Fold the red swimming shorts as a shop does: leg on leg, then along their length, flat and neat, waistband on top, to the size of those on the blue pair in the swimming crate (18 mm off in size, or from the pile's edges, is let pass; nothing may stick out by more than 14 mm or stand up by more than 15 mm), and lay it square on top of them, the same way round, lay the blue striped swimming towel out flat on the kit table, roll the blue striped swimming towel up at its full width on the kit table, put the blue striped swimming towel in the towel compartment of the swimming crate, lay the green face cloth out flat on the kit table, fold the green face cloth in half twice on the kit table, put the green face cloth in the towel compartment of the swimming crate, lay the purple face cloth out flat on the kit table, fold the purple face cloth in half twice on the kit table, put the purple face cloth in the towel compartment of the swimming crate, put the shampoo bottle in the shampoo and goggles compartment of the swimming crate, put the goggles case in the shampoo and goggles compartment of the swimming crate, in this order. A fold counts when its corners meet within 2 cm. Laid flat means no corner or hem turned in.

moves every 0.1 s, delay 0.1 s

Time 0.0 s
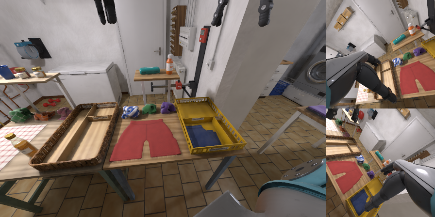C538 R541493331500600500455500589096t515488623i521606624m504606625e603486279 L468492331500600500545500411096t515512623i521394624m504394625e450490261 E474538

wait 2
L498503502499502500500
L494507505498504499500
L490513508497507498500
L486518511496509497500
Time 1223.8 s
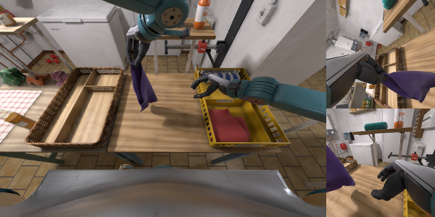C557 R535588334429571502497494600039t515520624i521574626m504574625e627546265 L473556339468594485562509422000t513461625i521449626m504450627e441490297 E500557

hold
hold
hold
hold
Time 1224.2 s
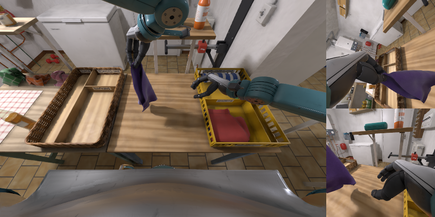C557 R535588334429571502497494600039t515520624i521574626m504574625e627546265 L473556339468594485562509422000t513461625i521449626m504450627e441490297 E500557

hold
hold
hold
hold
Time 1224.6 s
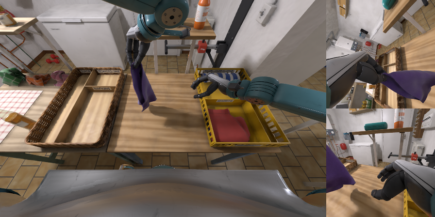C557 R535588334429571502497494600039t515520624i521574626m504574625e627546265 L473556339468594485562509422000t513461625i521449626m504450627e441490297 E500557

hold
hold
hold
hold
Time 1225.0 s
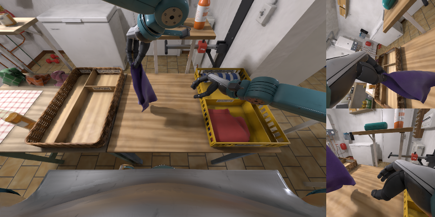C557 R535588334429571502497494600039t515520624i521574626m504574625e627546265 L473556339468594485562509422000t513461625i521449626m504450627e441490297 E500557

hold
hold
hold
hold
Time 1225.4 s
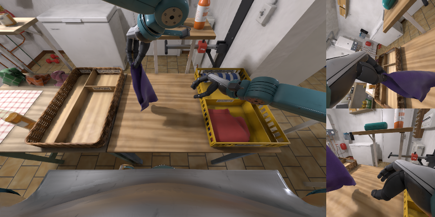C557 R535588334429571502497494600039t515520624i521574626m504574625e627546265 L473556339468594485562509422000t513461625i521449626m504450627e441490297 E500557

hold
R496501496501495497500 L500502500
R491502492503490493500 L500504500
R489502491504488491500 L500505500
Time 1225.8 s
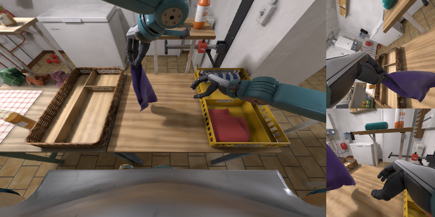C557 R534588333431573500492493599040t515520624i521574626m504574625e626545266 L473556339468594485562509422000t513461625i521449626m504450627e441490297 E500557

R489502491504488491500 L500505500
R489502490503488491500 L500505500
R489502490503488492500 L500505500
R489502491504488492500 L500505500
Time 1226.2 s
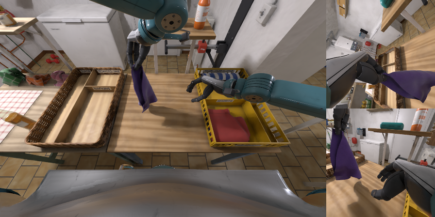C557 R530589330441580494476490596040t515520624i521574626m504574625e625544269 L473558339468594485562509422000t513461625i521449626m504450627e441491297 E500557

R489501491504488491500e494493513 L500504500e502500500
R488502491504488491500 L500504500e502499499
R488501492504488491500 L500504500
R488502493503488491500 L500504500
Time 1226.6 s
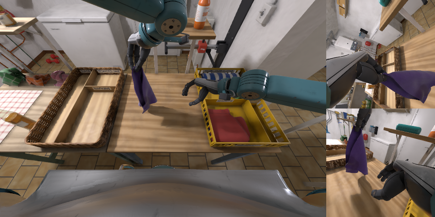C557 R525590325455588489456488589040t515520624i521574626m504574625e622542276 L473560339468594485562509422000t513461625i521449626m504450627e442491298 E500557

R488501493503489492500 L500503500
R488501493504489492500 L500502500
R487501493504488491500 L500502500
R487500494503488491500
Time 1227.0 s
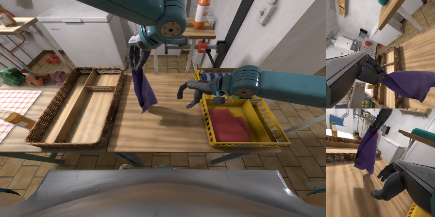C557 R521591322466593487442490581040t515520624i521574626m504574625e619541280 L473561339468594485562509422000t513461625i521449626m504450627e442491298 E500557

R487500495503488491500 L500501500
R487500496504488491500
R487500496505489492500
R487500496507491493500
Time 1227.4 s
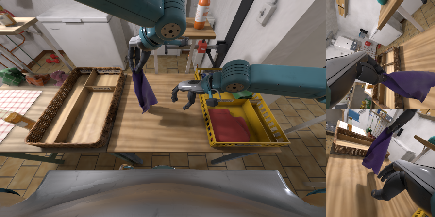C557 R516591320481598488427495569040t515520624i521574626m504574625e612538288 L473562339468594485562509422000t513461625i521449626m504450627e442492298 E500557

R486499496510492494500
R485499495512493495500
R484499495512493496500e486499511
R483500495512493496500e484499512
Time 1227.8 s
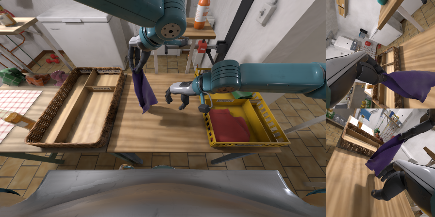C557 R511591319491600500419493558040t515520624i521574626m504574625e607538293 L473562339468594485562509422000t513461625i521449626m504450627e442492298 E500557

R483500496513494495500
R483500496513494495500
R482500496512493495500
R482500496512493495500
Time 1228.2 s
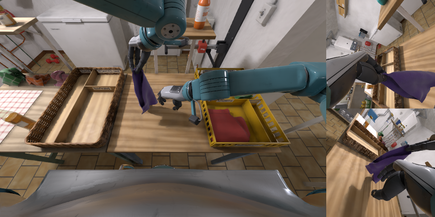C557 R504591317497598518413489548040t515520624i521574626m504574625e599538298 L473562339468594485562509422000t513461625i521449626m504450627e442492298 E500557

R482500495512493495500
R482500495512493495500
R482500496512493495500
R482500497513493495500
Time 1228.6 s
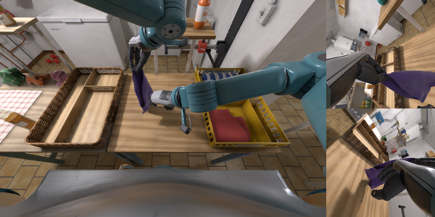C557 R496591316502594535408488537040t515520624i521574626m504574625e590540303 L473562339468594485562509422000t513461625i521449626m504450627e442492298 E500557

R483500497513493495500
R484500497512493496500
R485501497512494496500e478498506
R486501497512494495500e478498506
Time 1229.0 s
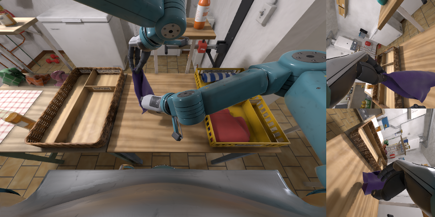C557 R489591315503586552404489525040t515520624i521574626m504574625e580541306 L473562339468594485562509422000t513461625i521449626m504450627e442492298 E500557

R487500497512493495500e481498505
R489501497512493495500
R491501498513493495500
R492501498513493495500
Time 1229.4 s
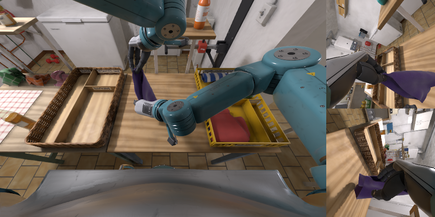C557 R484590315503575566401492514040t515520624i521574626m504574625e572540308 L473562339468594485562509422000t513461625i521449626m504450627e442492298 E500557

R493501498512493495500
R496502498512493495500
R498502499511494496500
hold
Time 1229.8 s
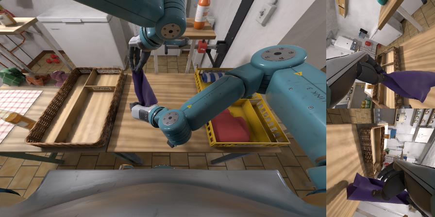C557 R481591315501561579400498503040t515520624i521574626m504574625e566540309 L473562339468594485562509422000t513461625i521449626m504450627e442492298 E500557

R499500500502499499500
R500500500
hold
hold
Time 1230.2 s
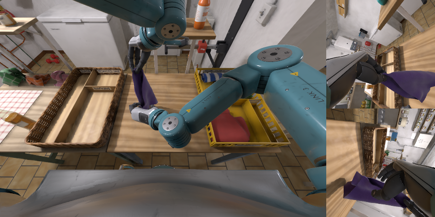C557 R480591314499556583400500499040t515520624i521574626m504574625e565540309 L473562339468594485562509422000t513461625i521449626m504450627e442492298 E500557

hold
R500506503
R500513507e501504499
R500515510
R500513510
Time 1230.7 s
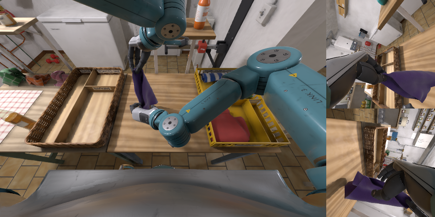C557 R480593316500556583400500500040t515520624i521574626m504574625e566541309 L473562339468594485562509422000t513461625i521449626m504450627e442492298 E500557

R500511511
R500508514e507508498
R501506515e510512497
R501506515e509509497
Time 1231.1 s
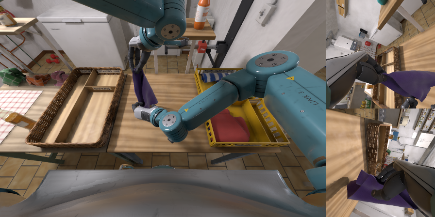C557 R480598321500556583400500500040t515520624i521574626m504574625e567544308 L473562339468594485562509422000t513461625i521449626m504450627e442492298 E500557

R501506513
R500506509t500502500i500497500m500498500
R500508504t501504500
R499509500t500502500m500498500
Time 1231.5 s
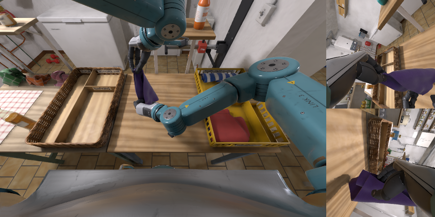C557 R480601326500556583400500500039t515520624i521574626m504574625e570547308 L473562339468594485562509422000t513461625i521449626m504450627e442492298 E500557

R499510498t500502500i500498500
R499510497t500506499i500495499m500497499
R499508497t500504500i500496500m500495500
R499506498t500500501i500499500m500499500
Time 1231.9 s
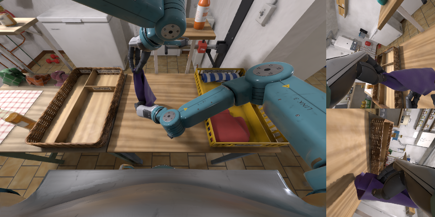C557 R480605326499556583400500500032t515524624i521570625m504571625e569550307 L473562339468594485562509422000t513461625i521449626m504450627e442492298 E500557

Rt500505499i500496499m500498499
Rt500499500i500499500m500499500
Rt500505499i500496500m500497500
Rt500499501i500501501m500500501
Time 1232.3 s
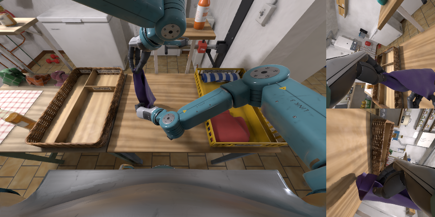C557 R480606325500556583400500500025t515527624i521566625m504568625e569551307 L473562339468594485562509422000t513461625i521449626m504450627e442492298 E500557

Rt500503500i500498500m500499500
Rt500498501i500502500
hold
hold
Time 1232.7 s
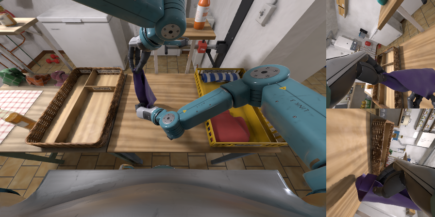C557 R480606325499556583400500500023t515528624i521566625m504567625e569551307 L473562339468594485562509422000t513461625i521449626m504450627e442492298 E500557

Rt500499500
hold
hold
Rm500501500
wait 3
R500502502t500502500i500499500m500499500
R500503504t500506500i500495500m500495500
R500503504
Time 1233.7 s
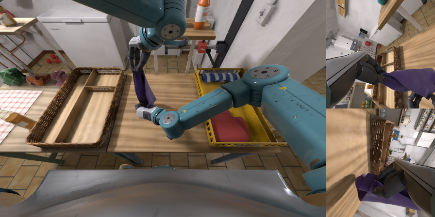C557 R480607326499556583400500500025t515527625i521567625m504567625e569551307 L473562339468594485562509422000t513461625i521449626m504450627e442492298 E500557

Rt500505500i500495500m500495500
R500501501t500504500i500495500m500495500
Rt500505500i500495500m500495500
Rt500505500i500495500m500495500
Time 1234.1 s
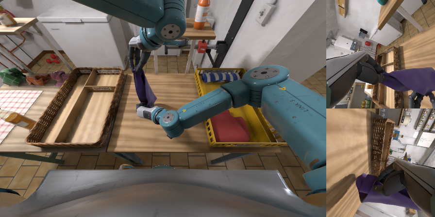C557 R480607327499556583400500500011t515534625i521560626m504560625e569552306 L473562339468594485562509422000t513461625i521449626m504450627e442492298 E500557

Rt500505500i500495500m500495500
Rt500505500i500494500m500495500
Rt500505500i500494500m500495500
Rt500507500i500493499m500495500
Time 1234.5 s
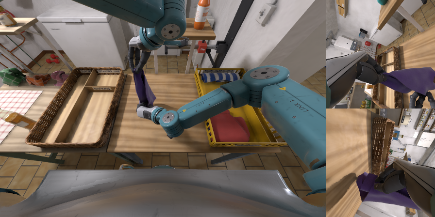C557 R480607327499556583400500500001t515539625i521555626m504555625e569552306 L473562339468594485562509422000t513461625i521449626m504450627e442492298 E500557

Rt500508499i500493498m500494500
Rt500504499m500494499
Rt500508497i499493498m500497498
Rt501514496i498491497m500496497
